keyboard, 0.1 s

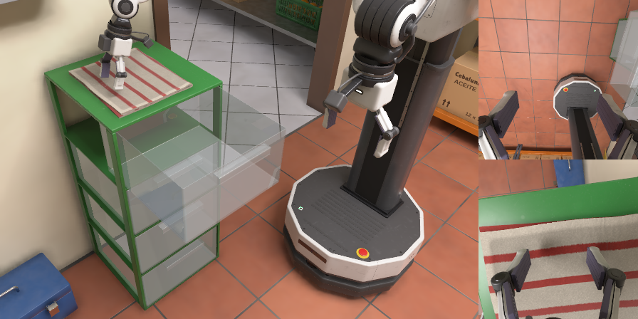R -336 656 1089, -24 95 -20, -63 0 78, 73. L 220 466 607, 0 100 0, -69 0 72, 96. Camera 1580, 3 65 76, 100 -4 0

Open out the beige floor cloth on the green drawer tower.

R> d8 r2 s22 i1 x25 L> s1
